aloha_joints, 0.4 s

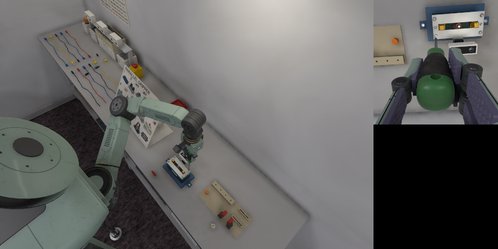R joints -38 110 61 109 60 108 109, 590 -146 254, 0 0 -100, 18 98 0, 30. Torso joints 613. Base. Camera 232 -424 1094, 45 39 -81, 68 -73 3
[-0.665, 1.919, 1.072, 1.902, 1.054, 1.893, 1.906, 0.25, 0.613, 0.000, 0.000, 0.000]

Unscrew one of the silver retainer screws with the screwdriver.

[-0.665, 1.913, 1.077, 1.908, 1.058, 1.889, 1.904, 0.00, 0.613, 0.000, 0.000, 0.000]
